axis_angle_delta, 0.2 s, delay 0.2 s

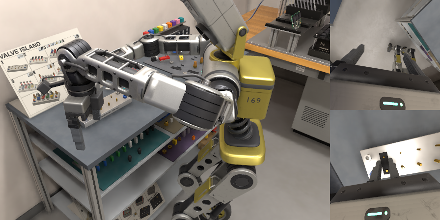R 593 -62 49, 21 -15 -97, -54 -84 1, 21. L 384 383 317, 0 0 -100, 0 -100 0, 110. Base. Camera 103 933 805, 12 -80 -59, -99 -15 1

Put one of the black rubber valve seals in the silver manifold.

right position: 0.0 0.0 -0.7; rotation: 0.92 0.14 0.38 0.1; gripper: 1.5
left position: 0.0 0.0 0.0
base: 0.0 0.0 0.0
